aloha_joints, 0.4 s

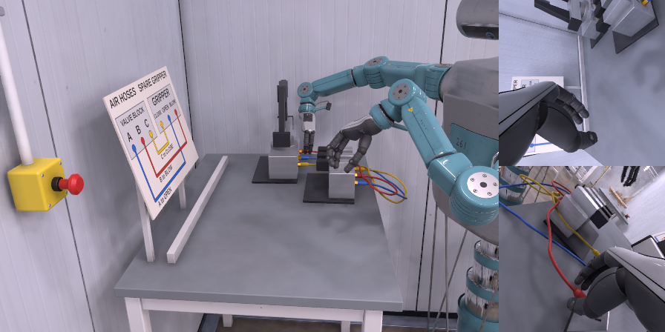R joints 95 87 -113 54 142 -79 -114, 335 -620 940, 6 -3 -100, 39 92 0, 24, tips 15 27 124, 21 66 125, 4 67 125. L joints 72 8 -58 113 34 -94 -2, 483 -41 1103, 53 21 -82, -36 93 0, 26, tips 15 -26 125, 21 -68 125, 4 -67 125. Torso joints 334. Base. Camera 963 923 1520, -23 -90 -36, -96 26 -5
[1.252, 0.136, -1.017, 1.967, 0.586, -1.641, -0.037, 0.27, 0.015, -0.026, 0.125, 0.021, -0.068, 0.125, 0.004, -0.067, 0.125, 1.650, 1.526, -1.966, 0.949, 2.480, -1.380, -1.987, 0.25, 0.015, 0.027, 0.124, 0.021, 0.066, 0.125, 0.004, 0.067, 0.125, 0.334, 0.000, 0.000, 0.000]

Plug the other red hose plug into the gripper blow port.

[1.252, 0.136, -1.017, 1.968, 0.586, -1.641, -0.037, 0.27, 0.015, -0.027, 0.124, 0.021, -0.067, 0.125, 0.004, -0.067, 0.125, 1.753, 1.789, -1.802, 1.305, 2.288, -1.313, -1.877, 0.40, 0.015, 0.019, 0.124, 0.021, 0.074, 0.125, 0.004, 0.075, 0.125, 0.334, 0.000, 0.000, 0.000]
